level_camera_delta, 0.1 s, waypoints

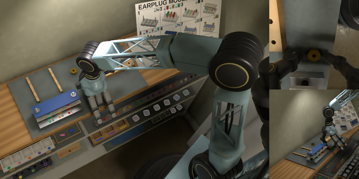R -44 1069 571, 1 100 0, 52 0 -85, 44, tips 0 -35 176, 30 125 157, 0 32 178, -30 122 159. Camera 1108, 11 86 50, 99 -12 0

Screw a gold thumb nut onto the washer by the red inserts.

R500506500500500500499t500500500i500500500m500500500r500503497
